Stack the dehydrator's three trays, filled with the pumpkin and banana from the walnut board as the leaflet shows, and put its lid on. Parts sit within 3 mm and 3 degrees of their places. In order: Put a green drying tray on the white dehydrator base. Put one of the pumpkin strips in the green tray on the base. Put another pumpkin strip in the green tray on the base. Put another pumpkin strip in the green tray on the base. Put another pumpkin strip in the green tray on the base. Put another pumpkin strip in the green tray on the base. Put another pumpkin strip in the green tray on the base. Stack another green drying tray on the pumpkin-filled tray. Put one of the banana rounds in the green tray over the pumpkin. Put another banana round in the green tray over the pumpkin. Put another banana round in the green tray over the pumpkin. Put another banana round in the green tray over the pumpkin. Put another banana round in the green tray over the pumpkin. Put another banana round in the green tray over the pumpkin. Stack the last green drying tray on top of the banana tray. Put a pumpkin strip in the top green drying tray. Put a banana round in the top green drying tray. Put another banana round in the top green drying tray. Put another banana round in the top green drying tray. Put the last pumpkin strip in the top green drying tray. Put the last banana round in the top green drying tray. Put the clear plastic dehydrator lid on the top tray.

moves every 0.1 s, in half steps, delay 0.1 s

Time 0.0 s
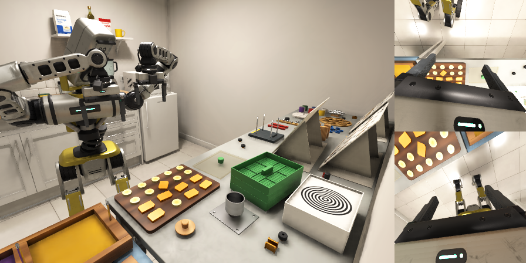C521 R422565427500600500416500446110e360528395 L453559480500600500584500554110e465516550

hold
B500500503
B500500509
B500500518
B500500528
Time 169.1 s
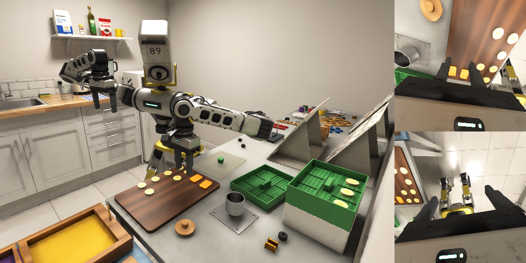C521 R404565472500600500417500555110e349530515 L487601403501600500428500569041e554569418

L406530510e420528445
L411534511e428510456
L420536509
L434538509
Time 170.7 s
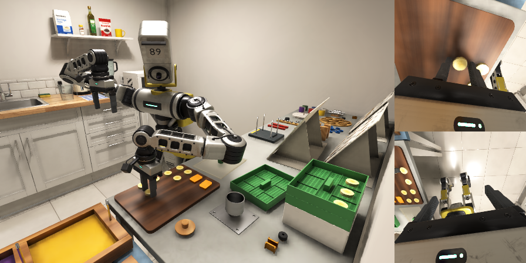C521 R404565472500600500417500555110e349530515 L461624407500600500428500570041e532580407

L500500500500500500495
hold
hold
L500500500500500500495
hold
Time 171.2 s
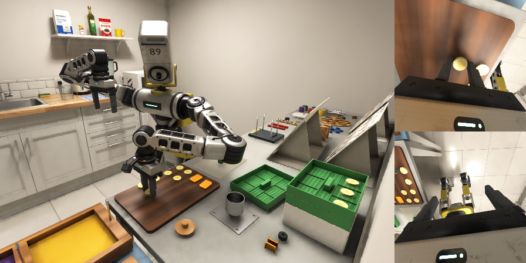C521 R404565472500600500417500555110e349530515 L461624407500600500428500570032e532580407

L500500500500500500495
hold
L500500500500500500495
hold
L500500500500500500504
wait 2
L500496500
L500492500
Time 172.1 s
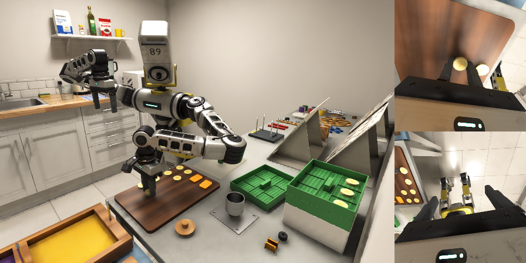C521 R404565472500600500417500555110e349530515 L461624407500600500428500570032e532580407

L500486500
L500482500
L500474500
L503468500
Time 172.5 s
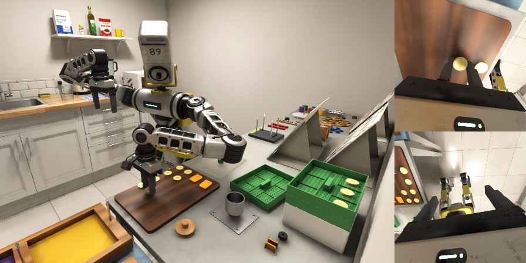C521 R404565472500600500417500555110e349530515 L461620407500600500428500570032e532579407

L513462498
L527458493
L542458489
L555460484
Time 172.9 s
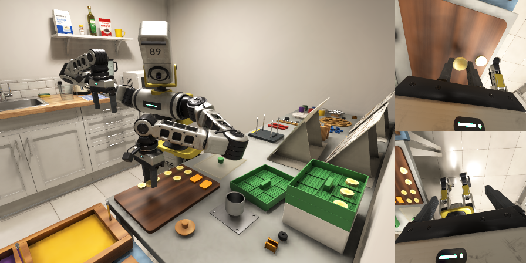C521 R404565472500600500417500555110e349530515 L465612406500600500428500570032e536575408

L569462482
L577462480
L581464482
L583468484
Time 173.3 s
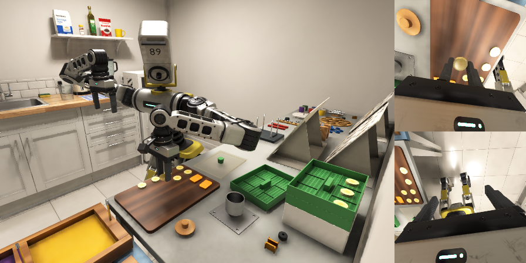C521 R404565472500600500417500555110e349530515 L482603401500600500428500570032e550569415

L583470484
L585472484
L587474486
L587476486
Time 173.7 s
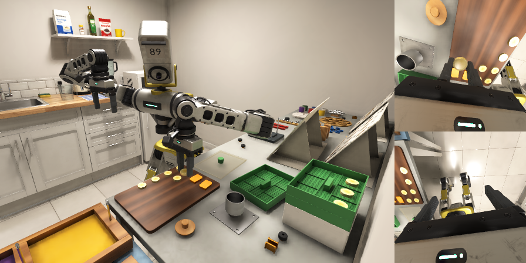C521 R404565472500600500417500555110e349530515 L499598398500600500428500570032e563563428

L587476483
L587478483
L587480483
L587482483
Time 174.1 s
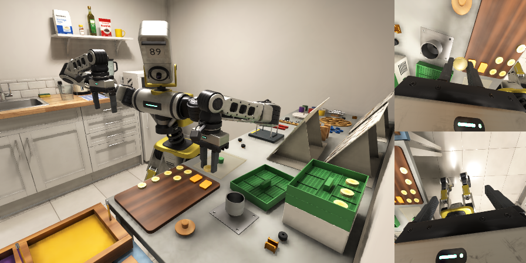C521 R404565472500600500417500555110e349530515 L518592395500600500428499570032e571558441

L587484483
L589486482
L589488482e511468542
L587490480e506456538
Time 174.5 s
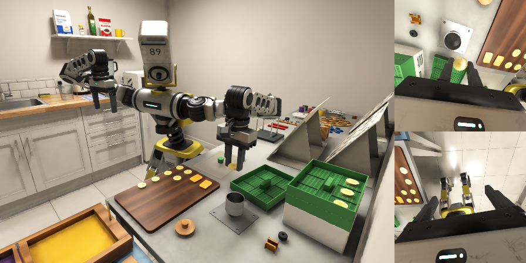C521 R404565472500600500417500555110e349530515 L539589391500600501428499570032e575553450

L586492479
L587494476
L588498475
L587500473
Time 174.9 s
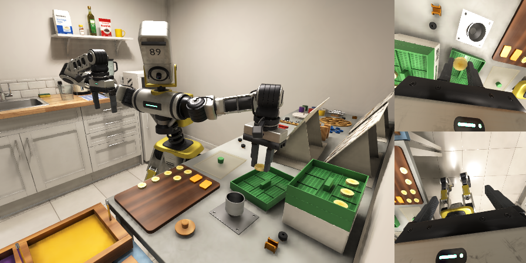C521 R404565472500600500417500555110e349530515 L559587386499600500428499570032e575549454

L580502473
L568502475
L555504474
L545506474
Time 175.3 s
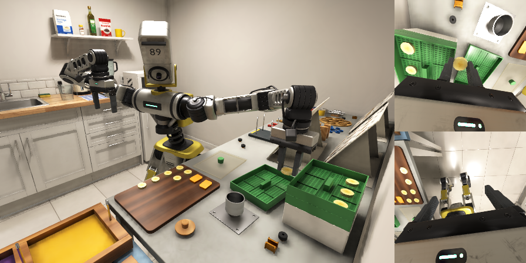C521 R404565472500600500417500555110e349530515 L573588381500600501428499570032e574550450

L533508478
L523510483
L514508489
L508506491
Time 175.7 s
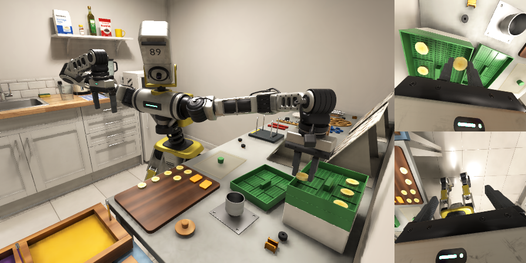C521 R404565472500600500417500555110e349530515 L580590376500600500428500570032e573551446

hold
hold
hold
L501502502500502500500
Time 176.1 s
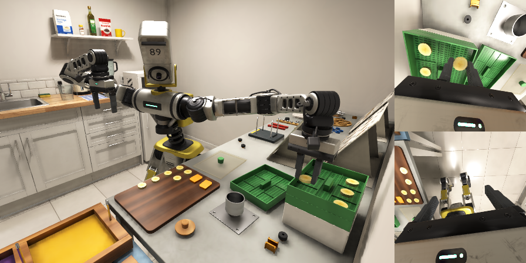C521 R404565472500600500417500555110e349530515 L580590376500600500428500570032e572551446

L501506502
L501512502
L501516502
L500520500
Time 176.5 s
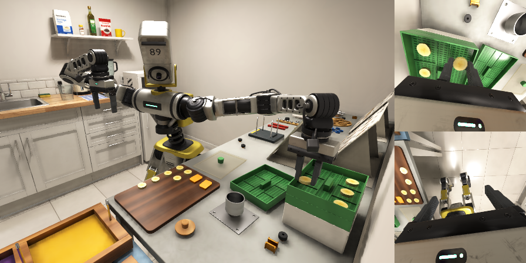C521 R404565472500600500417500555110e349530515 L580593376500600500429500570032e573551446

L500520500
L500518500
L500518500
L500516500
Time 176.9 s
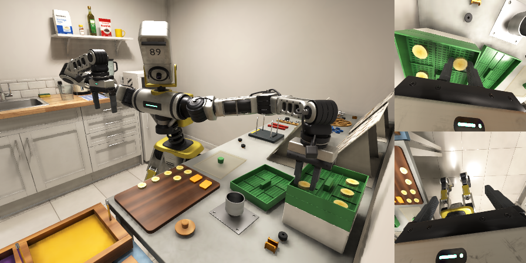C521 R404565472500600500417500555110e349530515 L581597376500600500429500570032e573551447

L498512501
L498508501
L500508500
L502506499
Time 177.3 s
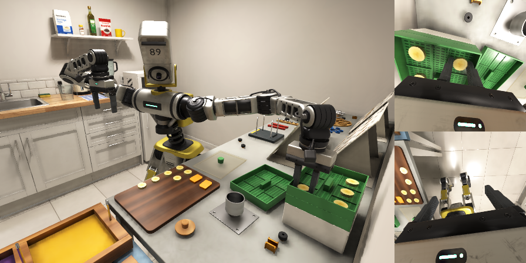C521 R404565472500600500417500555110e349530515 L580599376500600500429500570032e573551448

L499504498
hold
L500500500
hold
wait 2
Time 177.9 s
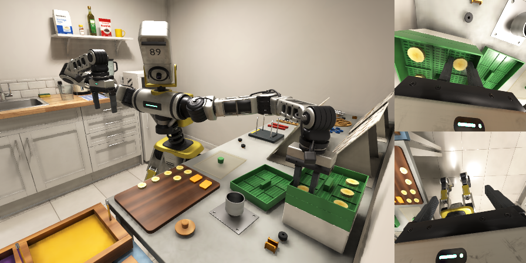C521 R404565472500600500417500555110e349530515 L580599376500600500429500570032e573551447

L500500500500500500514
L500500500500500500504
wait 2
L500498500
L500494500
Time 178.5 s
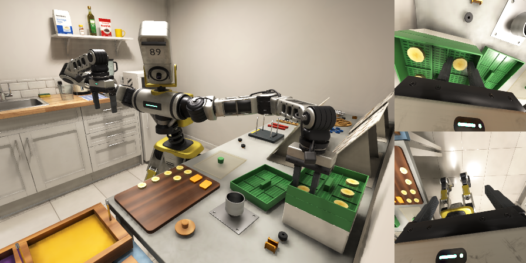C521 R404565472500600500417500555110e349530515 L580599376500600500429500570036e573551447

L500486500
L500476500
L500466500
L500456500
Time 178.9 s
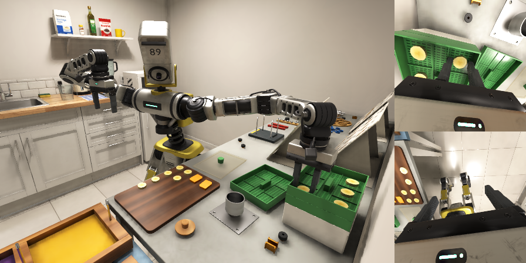C521 R404565472500600500417500555110e349530515 L580595376500600500429500570036e573551447

L485456506500500500505e500502500
L456468518
L430482527
L415494533
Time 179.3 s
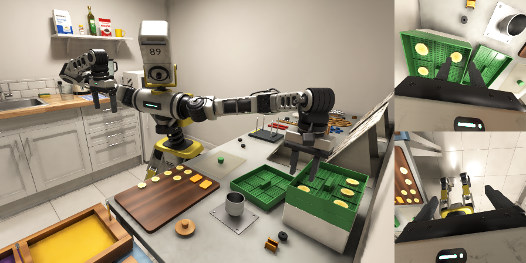C521 R404565472500600500417500555110e349530515 L572587379500600500429500570041e574550449

L409500532
L407502532
L407506532
L407508532
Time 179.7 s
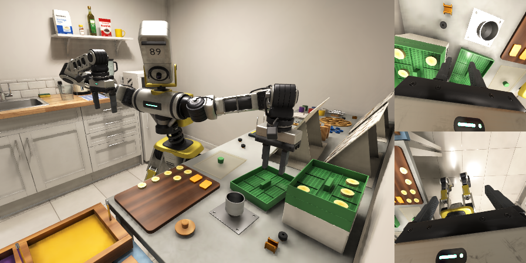C521 R404565472500600500417500555110e349530515 L554587385501600500429501570041e574548453

L405510530
L404512528
L404512528
L404512528
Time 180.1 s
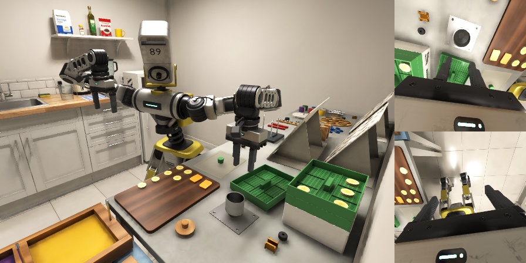C521 R404565472500600500417500555110e349530515 L534589392501600500429501570041e573550449

L407514529
L407516529
L406518527
L407520526
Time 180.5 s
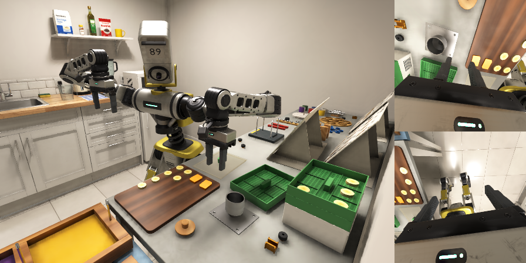C521 R404565472500600500417500555110e349530515 L513593398500600500429500570041e569556437

L409520528
L407520529e437562422
L406520527498498501500
L407524526e424540434
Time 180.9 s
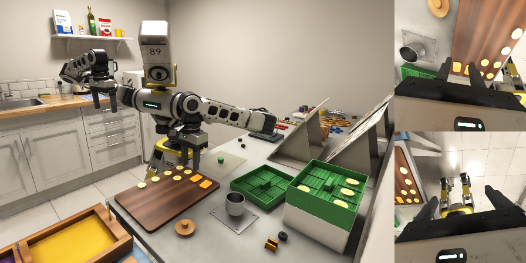C521 R404565472500600500417500555110e349530515 L493597404500600500429500570041e555570420

L409526528e426520443
L409524528e425504449
L409526528e427494455
L410530526501500502500e424488461
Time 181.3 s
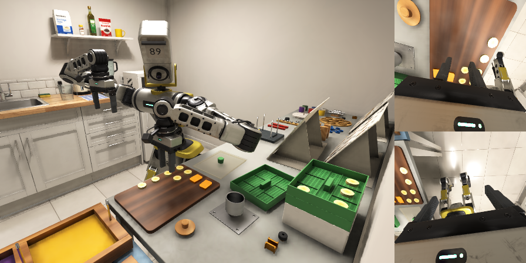C521 R404565472500600500417500555110e349530515 L473603410500600499428501570041e538572408

L417534526e427484469
L426538525
L441540518
L459542512
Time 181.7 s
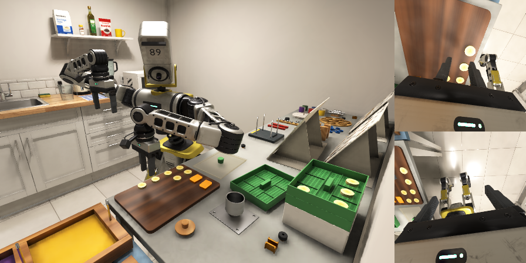C521 R404565472500600500417500555110e349530515 L455610416500600500428500570041e523572403

L479540508
L492538503
L500534500
L502528499
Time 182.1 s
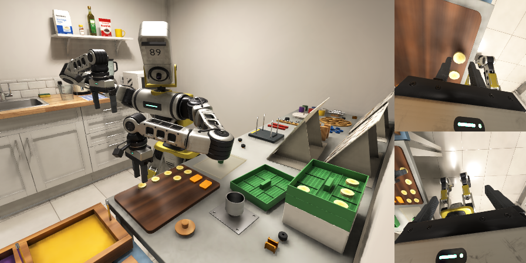C521 R404565472500600500417500555110e349530515 L451619417500600500428500570041e521576403

L501522502
L500518500
L499512498
L502508499
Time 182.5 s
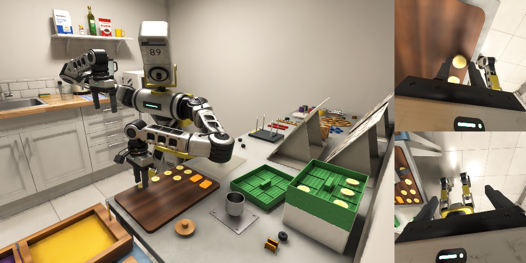C521 R404565472500600500417500555110e349530515 L451623417500600500428500570041e522578403

L502506499
L500502500
hold
L500500500500500500495
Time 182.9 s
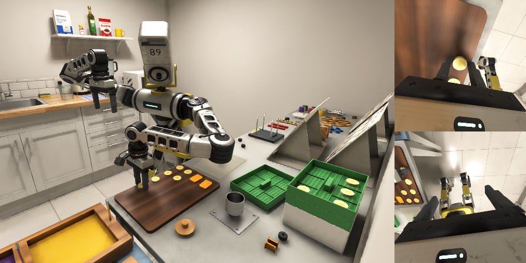C521 R404565472500600500417500555110e349530515 L451624417500600500428500570041e522578403

L500500500
L500500500500500500495
hold
L500500500500500500495
